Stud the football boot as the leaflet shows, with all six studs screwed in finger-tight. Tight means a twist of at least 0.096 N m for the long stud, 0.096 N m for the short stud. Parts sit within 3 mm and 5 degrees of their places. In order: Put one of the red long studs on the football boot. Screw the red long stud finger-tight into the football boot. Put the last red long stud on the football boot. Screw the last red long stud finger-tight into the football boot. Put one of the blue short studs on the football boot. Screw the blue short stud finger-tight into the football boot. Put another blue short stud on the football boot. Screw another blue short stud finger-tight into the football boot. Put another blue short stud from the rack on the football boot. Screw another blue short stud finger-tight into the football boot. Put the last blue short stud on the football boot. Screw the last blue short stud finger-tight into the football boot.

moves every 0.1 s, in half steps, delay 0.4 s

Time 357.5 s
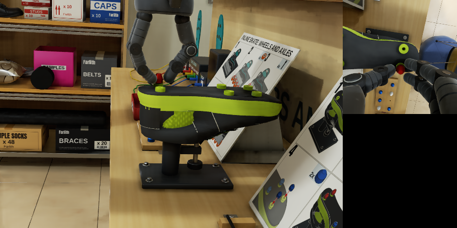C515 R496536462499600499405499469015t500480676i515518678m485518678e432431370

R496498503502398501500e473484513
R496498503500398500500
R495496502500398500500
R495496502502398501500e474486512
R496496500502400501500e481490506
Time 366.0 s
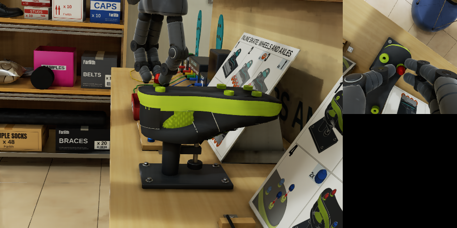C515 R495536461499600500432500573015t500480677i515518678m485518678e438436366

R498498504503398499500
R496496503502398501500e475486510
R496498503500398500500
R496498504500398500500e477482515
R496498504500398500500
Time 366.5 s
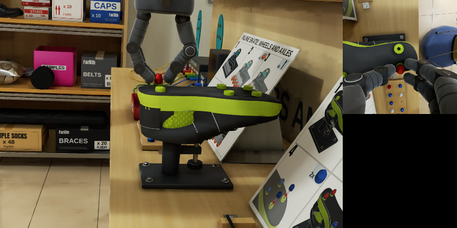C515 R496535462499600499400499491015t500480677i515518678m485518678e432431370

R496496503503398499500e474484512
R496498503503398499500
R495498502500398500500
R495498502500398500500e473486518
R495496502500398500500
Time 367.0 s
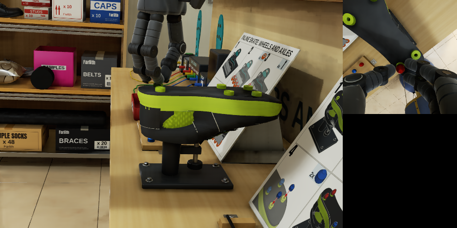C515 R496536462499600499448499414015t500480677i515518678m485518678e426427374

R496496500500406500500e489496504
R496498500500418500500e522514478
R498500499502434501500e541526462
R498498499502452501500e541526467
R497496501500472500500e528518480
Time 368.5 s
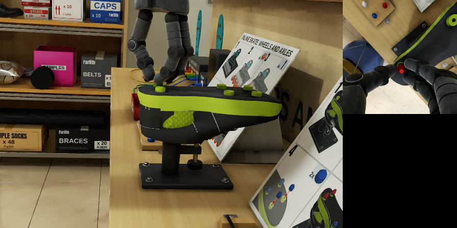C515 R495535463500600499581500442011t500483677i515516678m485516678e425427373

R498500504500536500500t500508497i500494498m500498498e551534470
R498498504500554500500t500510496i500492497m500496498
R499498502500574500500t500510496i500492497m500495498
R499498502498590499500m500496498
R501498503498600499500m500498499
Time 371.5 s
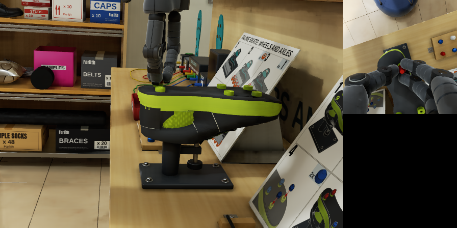C515 R495535461500600499532501595000t500487676i515510677m485508677e448444361

hold
hold
R497498501500500500500
hold
hold
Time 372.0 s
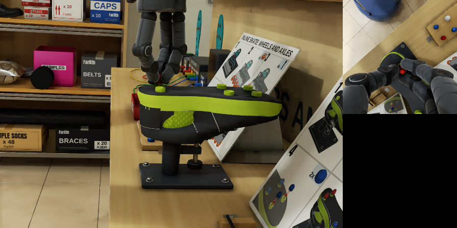C515 R495535461500600499558501581000t500487676i515510677m485508677e445442362

R498498504
Rm500496499
Rt500505497i500498499m500499499
Rt500498499i500503500m500505500
Rt500494500i500507501m500509501
Rt500493501i500508502m500510502
Rt500494501i500508502m500510502
R497498501500498500500t500497500i500503500m500505501
R497498501500486500500t500499500m500501500
R496498503500472500500i500499500
R498498504500454500500
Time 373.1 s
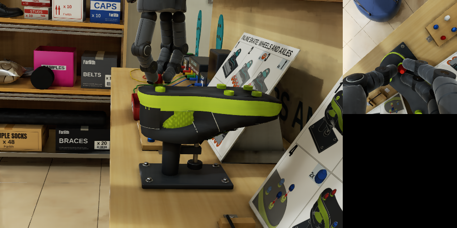C515 R495535462500600499558501581010t500483676i515516678m485515677e445442362

R498498504500438500500e490494502
R501498503500422500500
R501496503500410500500e485488504
R501498503500404500500
R499498502500402500500e482486504
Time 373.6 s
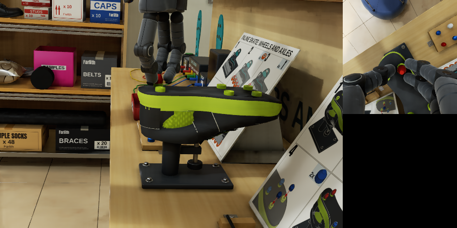C515 R495535462499600499541501591016t500480677i515518678m485519678e445442362

R499498502502402501500
R499496502500402500500e481486506
R499498502500402500500
R498496504500402500500e480486508
R498498504500402500500
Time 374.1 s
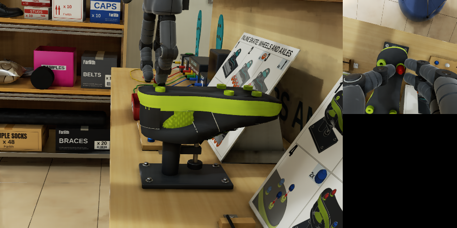C515 R495536462499600499462500593016t500480677i515518678m485519678e441438364

R498498504500402500500e479486510
R498498504500400500500
R498496504502398501500e478484509
R498498504502398501500
R497496505501398498500e477484511
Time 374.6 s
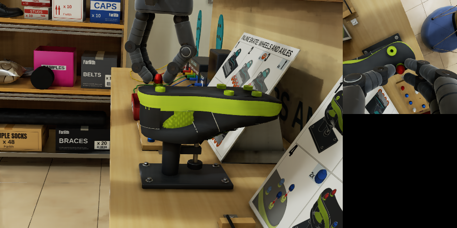C515 R496535462499600499404500528016t500480677i515518678m485519678e436434367

R497498505501398498500
R496498503500396500500e475484514
R495498502500396500500
R495496502500398500500e473484513
R495496502502398501500
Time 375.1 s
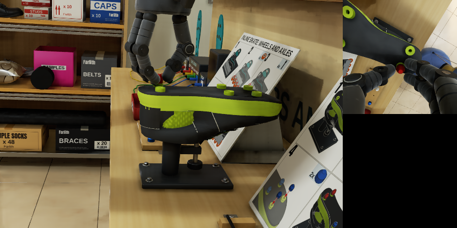C515 R496535462499600499420499440016t500480677i515518678m485519678e430430371

R495498502502398501500e474484516
R496498500500398500500
R496496500500404500500e489496504
R496498500500416500500e525518477
R498498499500436500500e542528465
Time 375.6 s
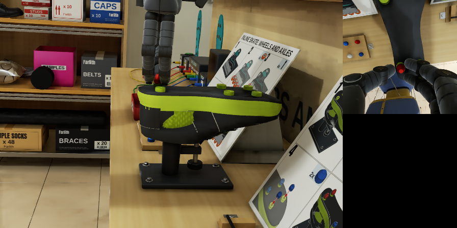C515 R495535463499600499502499400016t500480677i515518678m485519678e423425375

R498498499500454500500e540526469
R496498503500472500500
R496498504500488500500e515510492
hold
hold
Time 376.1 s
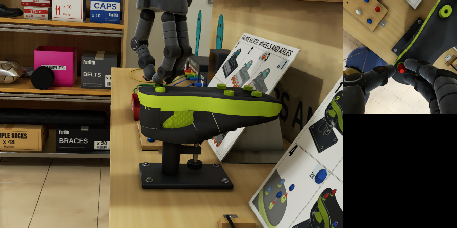C515 R495535463500600499573500432016t500480677i515518678m485519678e424426374

hold
Rt500505500i500494500m500495500
hold
Rt500505500i500494500m500495500
Rt500505500i500499499m500495500
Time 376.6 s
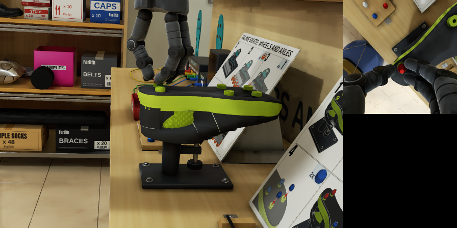C515 R495535463500600500581500442016t500480677i515518678m485519678e427428371

R497498501t500505500m500495500
Rt500499500m500495500
R499498502500506500500t500501500m500498500e513508493
R499498502500518500500t500505498i500496499m500498499e532520485
R498500504500538500500t500509496i500494498m500497498e551534474
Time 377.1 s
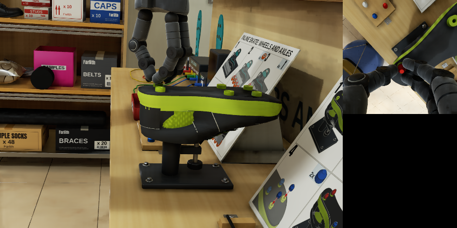C515 R495535463500600500581500442006t500485677i515514679m485513678e427428372

R501500503500556500500m500495497
R501498503500572500500t500508497i500494498
R501498503498586499500
R501498503498596499500t500509496i500494498
R502498501498600499500m500497499e524518492
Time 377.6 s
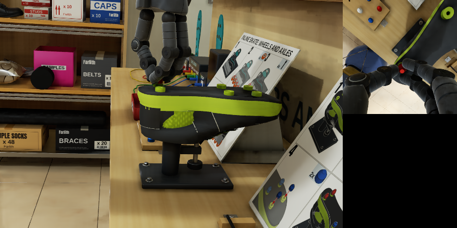C515 R495535463500600500569500427002t500487676i515513678m485509678e432432368

R501500498500602500500
R500498500500602500500e520516492
R501498498498600499500
R498498499498598499500
R499498497498598499500e518514491
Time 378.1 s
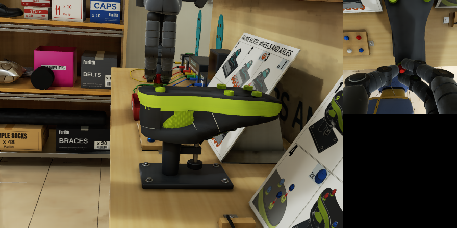C515 R496535463500600500493500400000t500487676i515512677m485507676e440437366

R497498496500598500500
R496498498498598499500e516514495
R496500498497598501500
R494500499497598501500e516512495
R494500499500598500500
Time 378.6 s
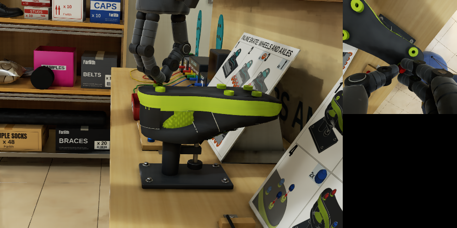C515 R496535463500600500417500444000t500487676i515510677m485506676e444441363

R492500498500598500500e513514491
R492500498500596500500
R493500501499594502500
R493502501499592502500e505504498
R492502503497590501500e484486505
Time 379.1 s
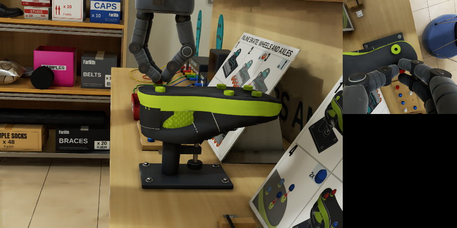C515 R496535462500600500405500530000t500487676i515506675m485507677e449444362

R491500504498590499500e489492504
R492502503500592500500
R494502504500594500500e515514492
R494502504500592500500i500503501e504504496
R493502505500584500500e478482505
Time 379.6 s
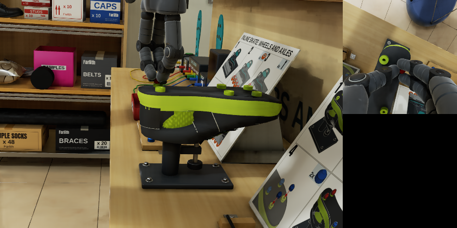C515 R496535461500600499459500591000t500488676i515504674m485509677e449445361

R494502504500572500500e473480505
R496500504500552500500e485488504
R497502505500534500500e490494502
R497502505500516500500
hold
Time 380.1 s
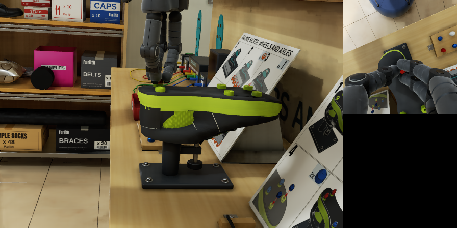C515 R495535461500600499538501592000t500489675i515504674m485509677e448444361

hold
R499498502500500500500
hold
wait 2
R497498501500500500500
hold
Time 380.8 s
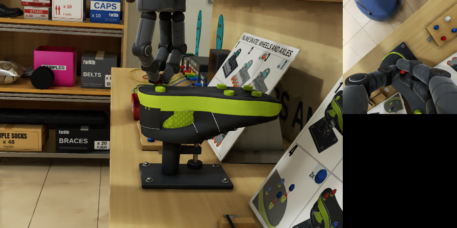C515 R495535461500600499557501582000t500489675i515503674m485509677e444441362

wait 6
Rt500506498
Rt500504498i500504502m500496498
Rt500498500i500508503m500501499
Rt500492501i500512503m500506500
Rt500491502i500514504m500507501
Rt500492501i500516504m500508501
Rt500496501i500514504m500507501
R497498501i500507502m500503501
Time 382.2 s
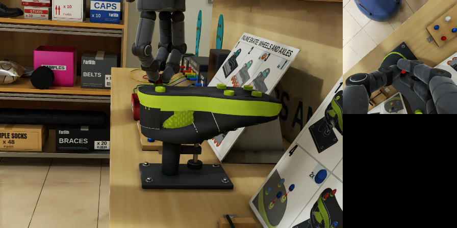C515 R494535461500600499557501582000t500490675i515505674m485511677e444441362

Ri500500501
R496498503500492500500i500497500m500499500
R499500506500478500500i500496499
R499502506500460500500
R500500504500442500500e495496502
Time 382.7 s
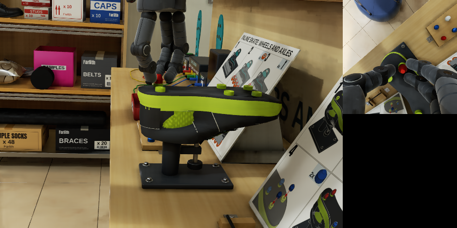C515 R495535461500600499557501582018t500480677i515522679m485519678e444441362

R499498502500426500500m500499500
R499496502500412500500e485488504
R499496502500406500500
R501496503502402501500e482486504
R501498503502404501500
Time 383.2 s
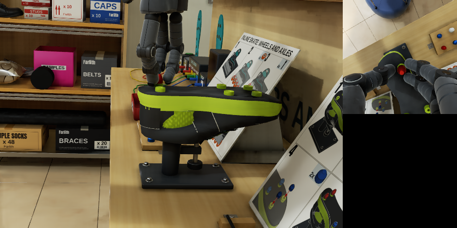C515 R495536462499600499533501594016t500480677i515518678m485519678e444441363

R499498502500404500500e481488506
R499498502500402500500
R498496504500400500500e479486510
R500498504500398500500
R498498504501398498500e479484510
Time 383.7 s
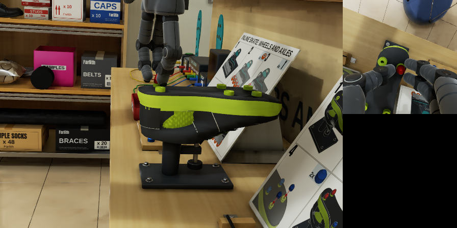C515 R495535461499600500451500587016t500480677i515518678m485518678e440437365

R498498504501398498500
R496498503500398500500e477484511
R497496505500398500500
R498496504502398501500e476484513
R496496503502398501500
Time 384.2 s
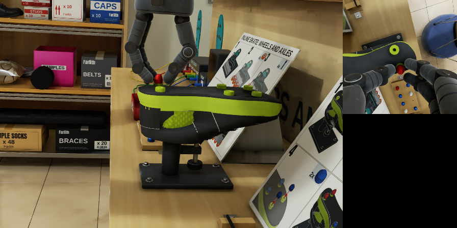C515 R496536462499600499401499514016t500480677i515518678m485518678e434433368

R495496502500398500500
R496498504500398500500e475486514
R496498503500398500500
R495498502500398500500
R495498502502398501500e473484513
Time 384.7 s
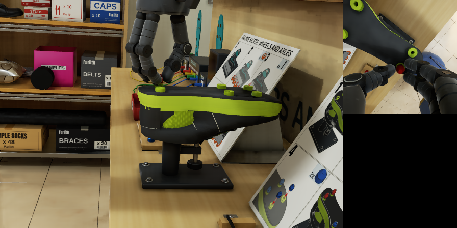C515 R496535462499600500430499428016t500480677i515518678m485518678e428428372

R496498500502398501500
R495496502500402500500e484492505
R495498502500414500500e517512484
R497498501500432500500e539526466
R498498499502450501500e542526465
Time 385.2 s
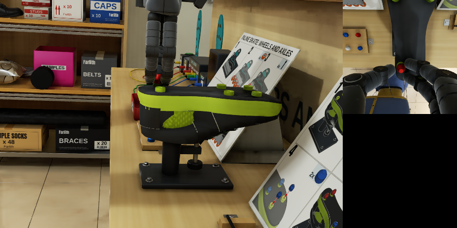C515 R495536463499600499517499401016t500480677i515518678m485518678e421424377

R497498501500468500500e531520478
R496496503500484500500
hold
hold
hold
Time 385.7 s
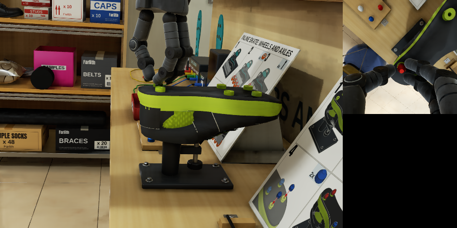C515 R495536462500600500577500436016t500480677i515518678m485518678e424427373

Rt500506500i500495500m500495500
hold
Rt500506500i500495500m500494500
Rt500506500i500499500m500494500
Rt500501500m500494500
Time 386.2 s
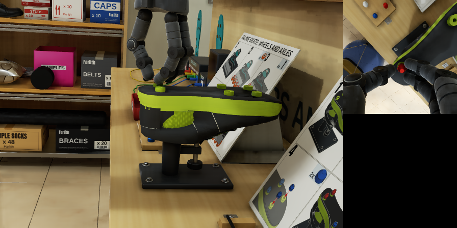C515 R495535463499600500581500442015t500480677i515518678m485518678e426428372

Rt500502499i500498499m500498499
Rt500505497i500495498m500498498
Rt500508496i500492497m500497498
Rt500510496i500491497m500495498
hold
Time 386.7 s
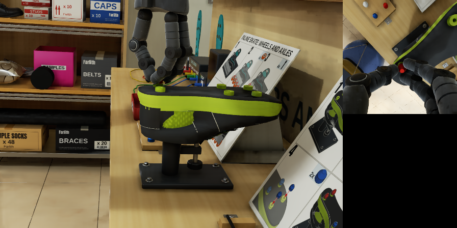C515 R495535463499600500581500442004t500486678i515516679m485510679e426428372

R499498502498506499500m500497499e511506496
R499498502498518499500m500499499e528516485
R499498502500532500500e547530472
R501498503500550500500
R502498501500570500500
R501498503498588499500
R500498500498598499500
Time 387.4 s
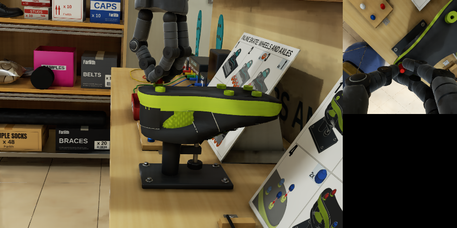C515 R495535463500600499576500435000t500488677i515514678m485506676e428429371

R501500498498602499500
R499500497500602500500e524520487
R497500496500604500500
R497500496497604501500e520516492
R497500496497602501500
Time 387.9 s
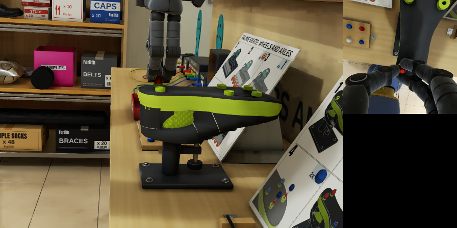C515 R496535463500600500515500401000t500488676i515509677m485507676e437435367

R496500498497600501500
R495500497498600499500e521516490
R495502497498600499500
R493502496499600502500e517514493
R493502496499600502500
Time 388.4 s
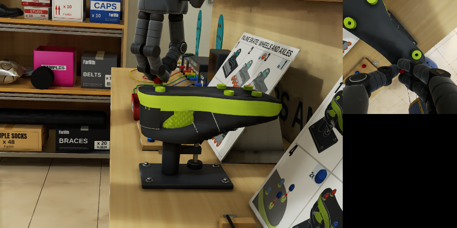C515 R496535463500600500430500428000t500488676i515504675m485508676e442439364

R492502498497600501500
R492502498497600501500e517516493
R492502498499600502500
R492502498500600500500e516516490
R492504498500598500500
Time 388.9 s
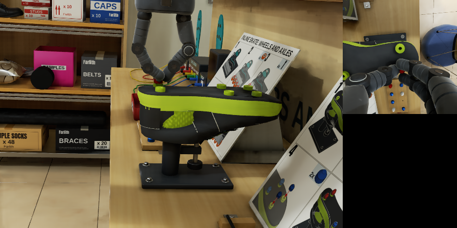C515 R496535462500600500401500510000t500488676i515502673m485508676e446443362

R490502502499596502500e508508497
R492502503499594502500e488490505
R491502504497594501500e489492504
R491502504498596499500
R494502504500594500500e504506496
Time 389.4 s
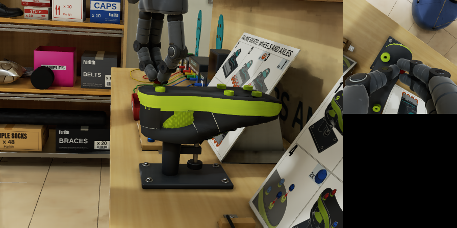C515 R496535461500600500446500584000t500488676i515503674m485510677e450446360

R494502504500584500500e477482502
R496502504500568500500e475480505
R496502504500552500500
R496502504502534501500t500508497m500494498
R497502505502516501500
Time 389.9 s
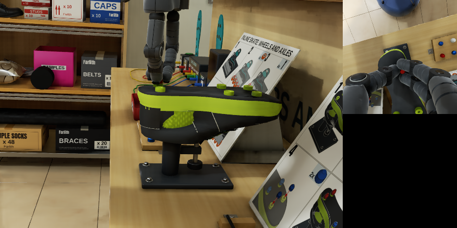C515 R495535461500600499527501596000t500489676i515503674m485510677e449445361

hold
hold
R498498504
hold
hold
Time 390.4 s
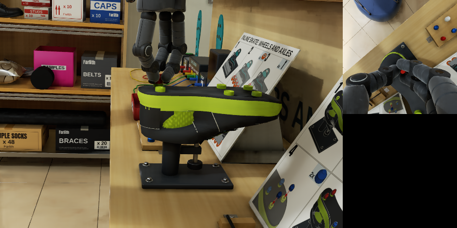C515 R495535461500600500557500582000t500489676i515503674m485510677e446443362

R498498504
R497498501
hold
hold
R498498504
R497498501
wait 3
Rm500494498
Rt500504498i500503502m500496499
Rt500496500i500510503m500503500
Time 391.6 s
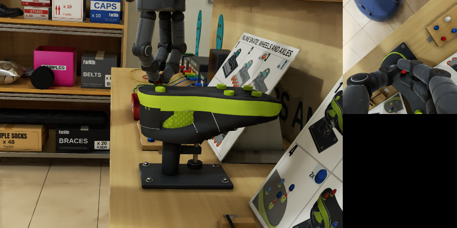C515 R494535461500600500557500582000t500491676i515505675m485510677e446443361

Rt500489500i500515503m500509500
Rt500487501i500516503m500511500
Ri500518504m500511501
Ri500517504m500509502
Ri500506501m500503500
Ri500499500m500499500
R498498504500496500500
R501502507500492500500e493490510
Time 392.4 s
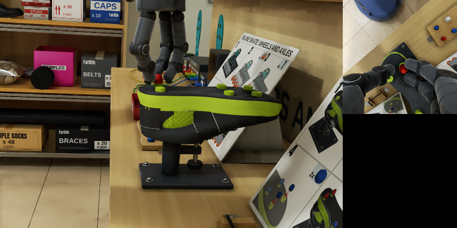C515 R494535461499600500557500582020t500478676i515520678m485521678e446443361

R501502507498488499500
R498498504498480499500
R499498502500472500500
R500498500500468500500e495498497
R501498503500464500500
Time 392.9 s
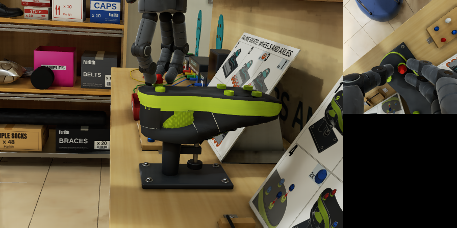C515 R495536461499600500554501584022t500477677i515522678m485521678e445442362

R501496503500462500500
R501498503500462500500e494498499
R499500502500464500500
R498498504500464500500
R501496503500462500500
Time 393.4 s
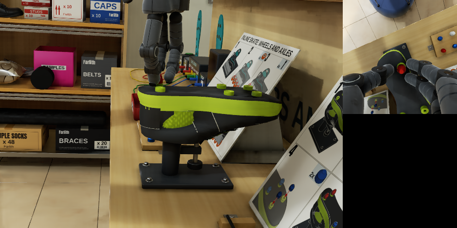C515 R495536462499600499528501596022t500477677i515522678m485521678e443440363

R501498503500462500500e493494501
R498498504500464500500
R498498504500464500500
R500498504500464500500
R500498504501462498500
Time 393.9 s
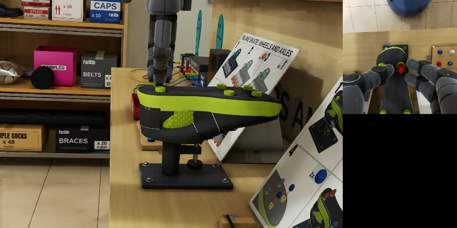C515 R496536462499600499494501600022t500477677i515522678m485521678e442439364

R497498505501462498500e492494503
R497498505500464500500
R497498505500464500500
R497498505500464500500e506504496
R498498504500462500500
